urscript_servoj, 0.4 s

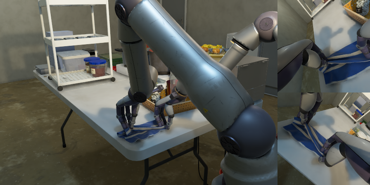R joints -36 66 96 -110 14 108, 513 223 20, -8 3 -100, 85 53 -5, 19, tips 16 33 137, 24 69 138, 5 69 138, -13 70 134. L joints 22 31 129 -143 32 139, 504 372 46, -2 2 -100, -88 -47 1, 0, tips 16 -44 138, 23 -58 138, 6 -56 139, -12 -52 134. Camera -368 519 481, 93 -20 -32, -22 -98 -3
servoj([-0.6306, 1.1534, 1.6704, -1.9172, 0.2524, 1.8868]) # right
rq_move(208) # right
set_thumb([0.016, 0.033, 0.137]) # right
set_index([0.024, 0.069, 0.138]) # right
set_middle([0.005, 0.069, 0.138]) # right
set_ring([-0.013, 0.070, 0.134]) # right
servoj([0.3870, 0.5335, 2.2595, -2.4961, 0.5572, 2.4197]) # left
rq_move(255) # left
set_thumb([0.016, -0.044, 0.138]) # left
set_index([0.023, -0.058, 0.138]) # left
set_middle([0.006, -0.056, 0.139]) # left
set_ring([-0.012, -0.052, 0.134]) # left

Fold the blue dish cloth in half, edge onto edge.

servoj([-0.6300, 1.1546, 1.6696, -1.9161, 0.2517, 1.8860]) # right
set_middle([0.005, 0.070, 0.138]) # right
set_ring([-0.013, 0.069, 0.134]) # right
servoj([0.3332, 0.5125, 2.1950, -2.2336, 0.4815, 2.1922]) # left
set_thumb([0.019, -0.070, 0.129]) # left
set_index([0.022, -0.044, 0.133]) # left
set_middle([0.005, -0.047, 0.135]) # left
set_ring([-0.012, -0.053, 0.134]) # left
